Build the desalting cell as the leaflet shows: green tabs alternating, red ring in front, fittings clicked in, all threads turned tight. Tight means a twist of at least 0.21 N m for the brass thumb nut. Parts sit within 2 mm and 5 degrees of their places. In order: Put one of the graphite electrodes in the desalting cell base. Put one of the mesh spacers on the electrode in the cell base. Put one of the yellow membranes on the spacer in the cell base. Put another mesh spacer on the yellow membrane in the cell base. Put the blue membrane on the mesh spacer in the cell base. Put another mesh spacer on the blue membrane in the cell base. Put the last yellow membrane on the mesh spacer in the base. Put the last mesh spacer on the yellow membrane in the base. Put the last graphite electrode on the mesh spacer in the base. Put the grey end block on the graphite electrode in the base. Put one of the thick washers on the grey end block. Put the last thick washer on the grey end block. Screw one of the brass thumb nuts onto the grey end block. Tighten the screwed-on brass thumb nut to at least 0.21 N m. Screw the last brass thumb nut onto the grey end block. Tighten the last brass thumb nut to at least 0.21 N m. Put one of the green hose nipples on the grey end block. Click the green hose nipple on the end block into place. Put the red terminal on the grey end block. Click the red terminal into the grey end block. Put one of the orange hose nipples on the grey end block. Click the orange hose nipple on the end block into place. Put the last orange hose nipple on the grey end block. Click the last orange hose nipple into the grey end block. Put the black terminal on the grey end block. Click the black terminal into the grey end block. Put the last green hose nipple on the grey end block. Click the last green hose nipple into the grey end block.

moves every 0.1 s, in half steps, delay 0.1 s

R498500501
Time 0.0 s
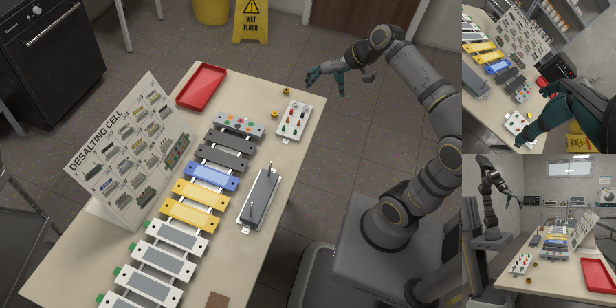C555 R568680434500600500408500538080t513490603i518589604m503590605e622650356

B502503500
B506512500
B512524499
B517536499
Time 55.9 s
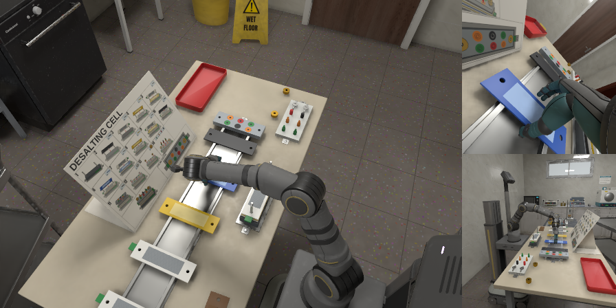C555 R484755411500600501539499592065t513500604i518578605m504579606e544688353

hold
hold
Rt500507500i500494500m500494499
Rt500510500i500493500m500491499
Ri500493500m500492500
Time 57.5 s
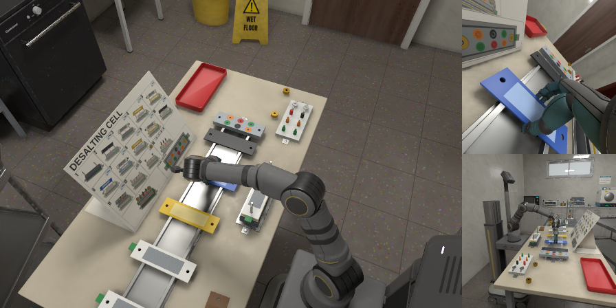C555 R484756411500600501539499592051t511506605i519570606m504570605e544688353

R502418499500476500500
R505422497500464500500
R510430497500454500500
R515438494500452500500
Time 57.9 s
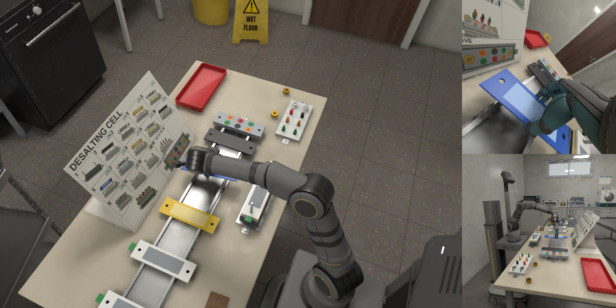C555 R484745411500600501528499596051t511506605i519570606m504570605e548684349

R520444491500452500500
R525450488500452500500
R530456485499452498500
R535462484499452498500
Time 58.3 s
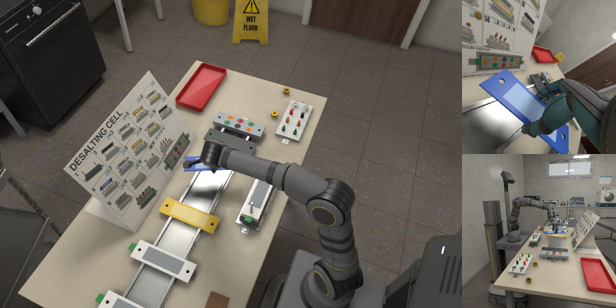C555 R487735409500600501499499600051t511506605i519570606m504570605e557679342

R540468481500452500500
R543472479500452500500
R549478476497450499500
R554482473497450499500
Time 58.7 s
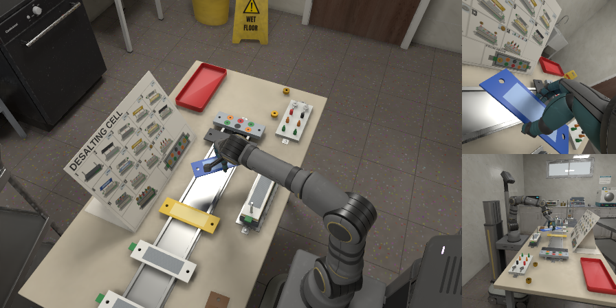C555 R495728405500600501467499595051t511506605i519570606m504570605e564675331

R558488473499450498500
R562490471500452500500
R562494468500452500500
R564496467500452500500e523504447
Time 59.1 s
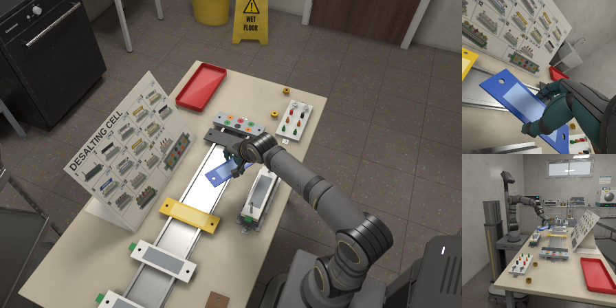C555 R505726400500600500441500581051t511506605i519570606m504570605e569674319

R566500466500450500500e521506457
R567502468500450500500
R562506468497450499500
R557510471497452499500
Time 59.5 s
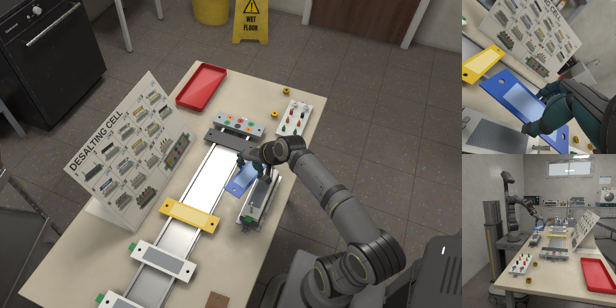C555 R517726394500600501421499561051t511506605i519570606m504570605e573675310

R541520478499460498500
R525526488499470498500
R510522494499482498500
hold
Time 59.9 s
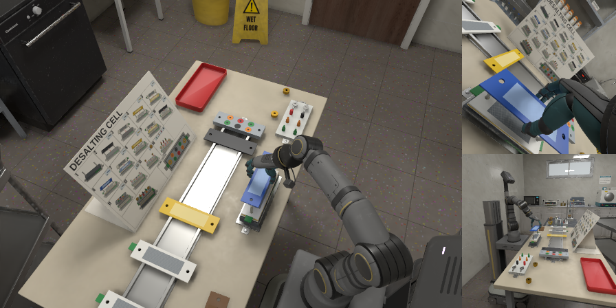C555 R524729390500600501409500541051t511506605i519570606m504570605e576676309

hold
hold
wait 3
R500504500497502502500
R500510500493506504500
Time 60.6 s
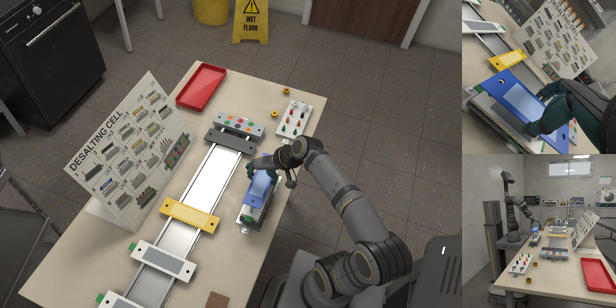C555 R524730390500600500408500539051t511506605i519570606m504570605e576675310

R500512500
R501512502
R499508503
R497506502
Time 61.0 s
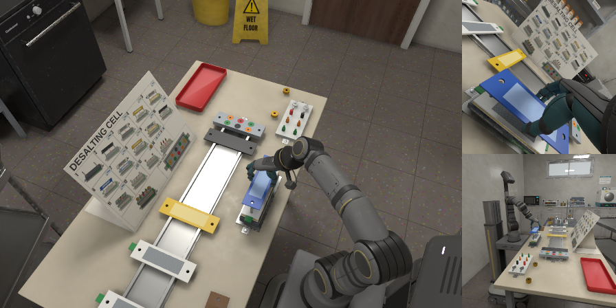C555 R524732390498600497409500542051t511506605i519570606m504570605e576675310

R497504499
hold
R502500499
R501500502
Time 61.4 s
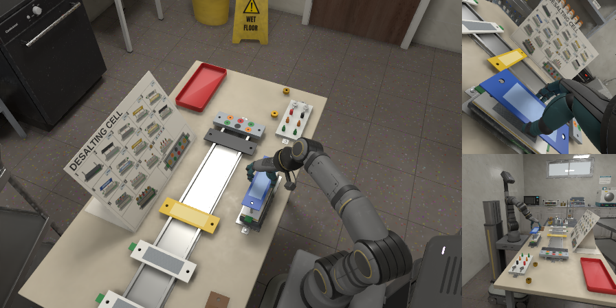C555 R524733390498600497409500542051t511506605i519570606m504570605e576675310

R502502503
R500502504
R499502503
hold
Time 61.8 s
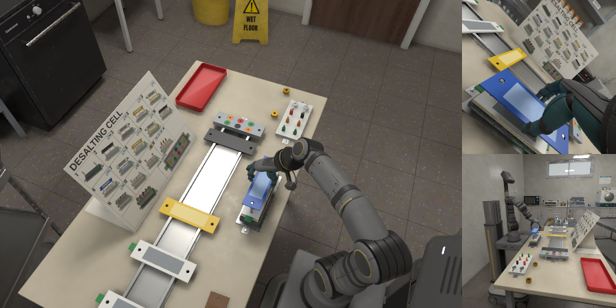C555 R524733390498600497409500542051t511506605i519570606m504570605e576675310

R497500499
hold
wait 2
R498520501497500499500
R499542503
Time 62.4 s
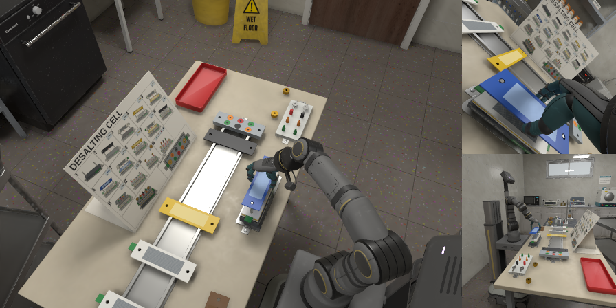C555 R524733390498600497409500542051t511506605i519570606m504570605e576675310

R499560503
R501562502
R500552500
R498536501
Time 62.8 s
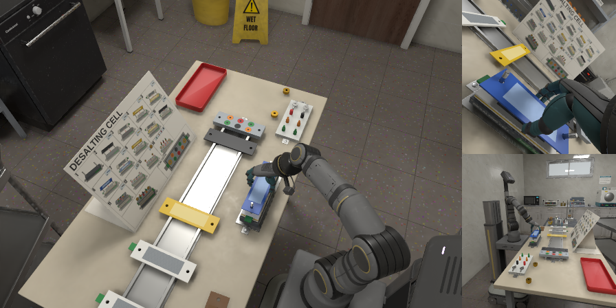C555 R524742390499600496409501542051t511506605i519570606m504570605e576675313

R498520501
hold
hold
hold
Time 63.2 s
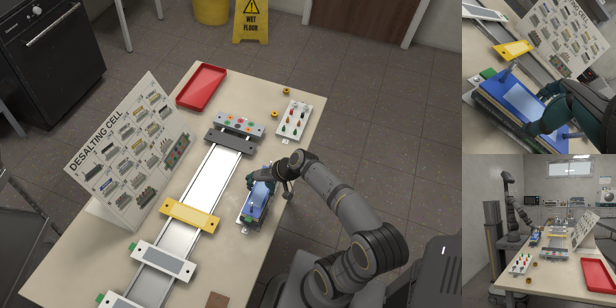C555 R524747390499600496409500542051t511506605i519570606m504570605e575675314

Rt501503500i499500500m500500501
R500494500t500501500m500500501
R500466500500494500500t500499500i500501500m500500499
R496434498500488500500t500499500m500500499
R485410486501474502500t500498500i501501500m500501499
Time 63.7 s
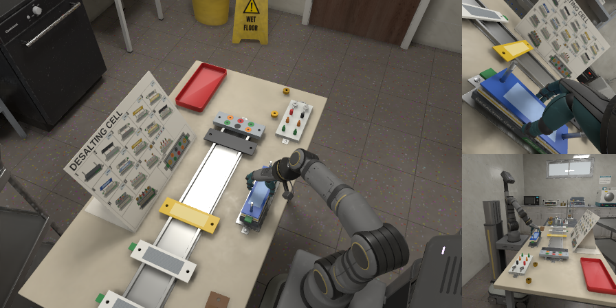C555 R524745390499600496409500541053t511505604i518571606m504571606e575675314

R468406470501464502500t500498500i501502500m500503500
R444426445501458502500t500495500i500507500m500507500
R425454423500456500500t501496500
R412480410500458500500t501498500
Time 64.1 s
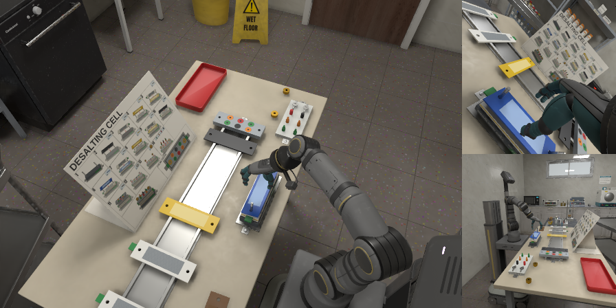C555 R519730385498600497403499524059t511502604i519574606m504574605e577675312

R407494404501458502500e497500495
R404500403501460502500i499501499
R403500402501460502500
R403500402501460502500i499500500
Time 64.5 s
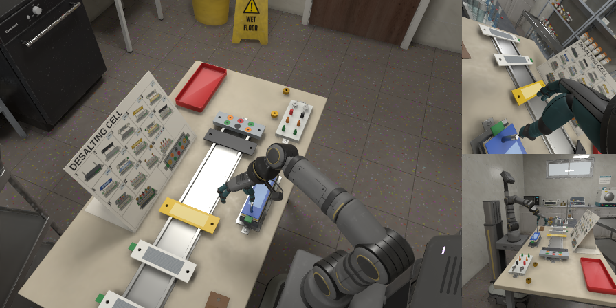C555 R504728369499600498400499499065t512500605i518578606m504578605e577675311

R403500402501460502500
R404500403500460500500
R404500403500462500500
R404500403501462502500
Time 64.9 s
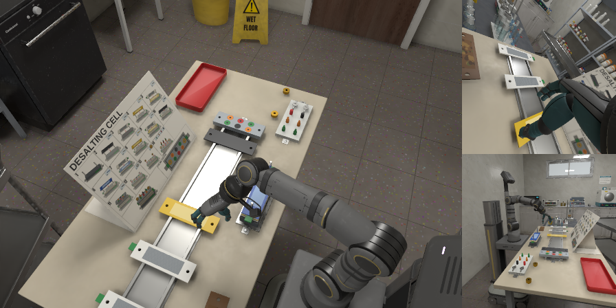C555 R489728354500600498403499478065t512500604i518579605m504578605e574674315

R406500402499460503500
R406500402499460503500
R404500403499460503500
R404500403501462502500
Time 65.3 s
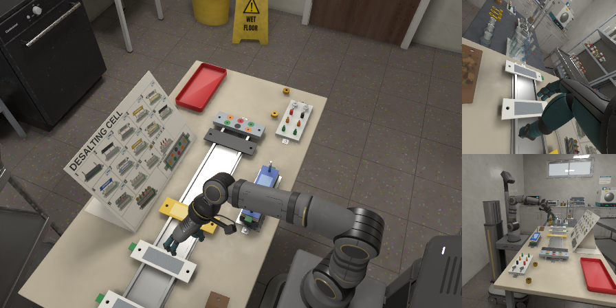C555 R471728335500600499412500453065t512500604i517578606m504578605e566674323

R404500403501462502500
R404504403500460500500
R406510407500458500500
R410526414498458501500
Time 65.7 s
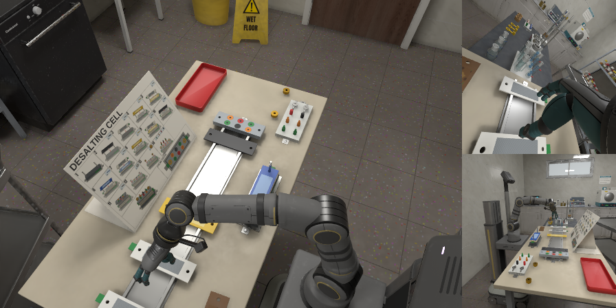C555 R455728317501600500426500433065t512500604i517578606m504578605e550678332

R420544422499456503500
R437570440501456502500
R454588457501458502500
R474590476501468502500
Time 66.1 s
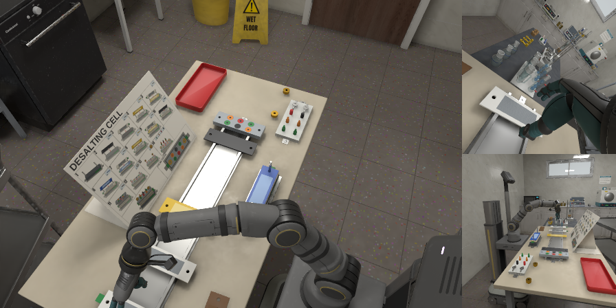C555 R440734303501600500446500416065t512500604i517578606m504578605e530691334

R488578491500478500500
R496550498
hold
hold
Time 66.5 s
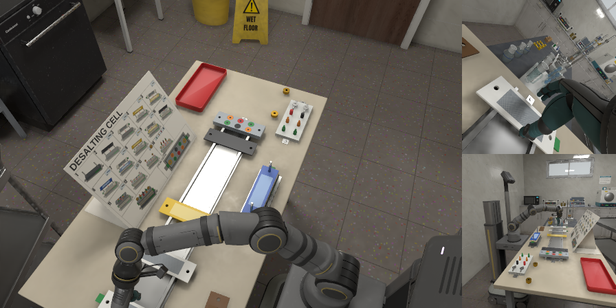C555 R437747300501600501459501409065t512500604i517578606m504578605e522699335

hold
hold
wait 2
R501510502499500503500
R501520502
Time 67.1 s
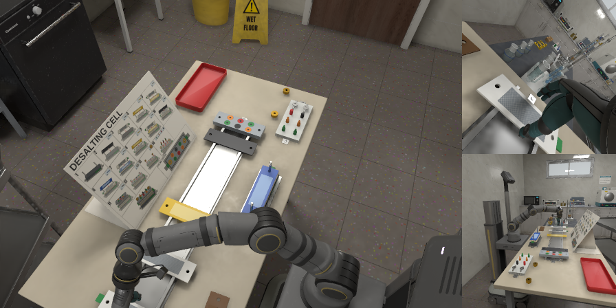C555 R437749300501600501460501408065t512500604i517578606m504578605e522699335

R501528502
R501528502
R501526502
R499520503
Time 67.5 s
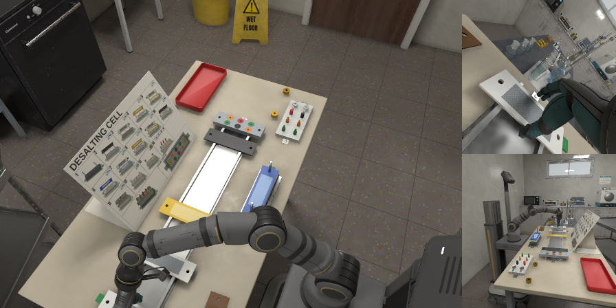C555 R437754300500600500460500408065t512500604i517578606m504578605e522699336

hold
hold
R501500502
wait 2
Rt500506500i500496500m500494500
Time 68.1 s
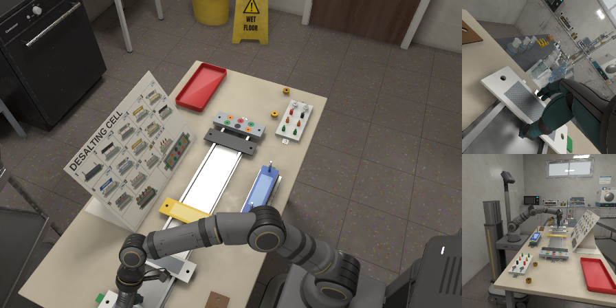C555 R437756300500600500460500408065t512500604i517578606m504578605e522699336

Rt500510500i500494500m500493500
Ri500494500m500493500
Ri500495500m500496500
Rt501506500i500495500m500495501
Rt501508500i501494500m500494501
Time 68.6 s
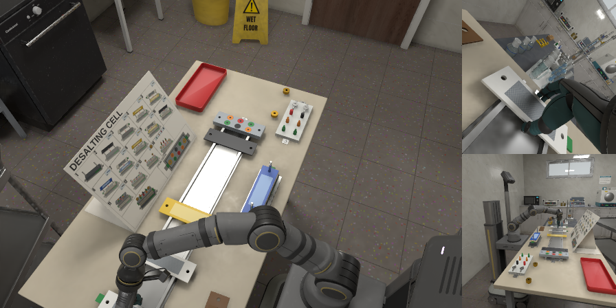C555 R437756300500600500460500408052t513507605i517572606m504572606e522699336

Rt501509500i501494500m499493501
Rt501510499i501493499m499492499
Rt500511499
Rt500513499i500493499
hold
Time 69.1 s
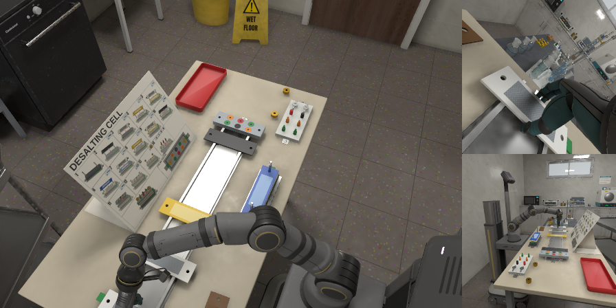C555 R437756300500600500460500408051t513506604i518570605m503570606e522699336

hold
R500468500500502500500
R501434502500506500500
R507398508500518500500
R515386514500530500500
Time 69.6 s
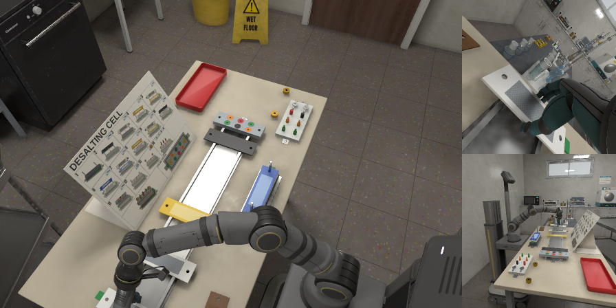C555 R437749300500600500458500409051t513506604i518570605m503570606e522698335

R529390529500540500500
R541404543500544500500
R559426561500546500500
R571446574500546500500
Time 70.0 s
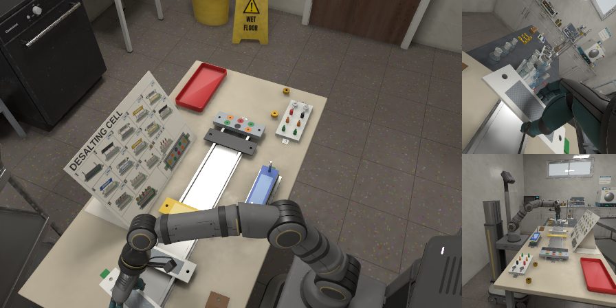C555 R442731305500600501438500421051t513506604i518570605m503570606e532689334

R583468586500544500500
R590482594499542498500
R592494597499542498500
R592498597499540498500
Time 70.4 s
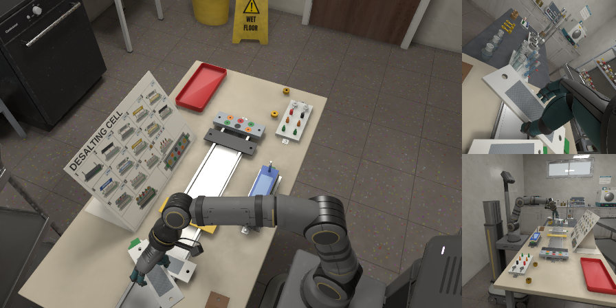C555 R456726320499600500420500441051t513506604i518570605m503570606e551678331

R593500599500540500500
R593500596500538500500
R594500598501538497500
R592500597501538497500
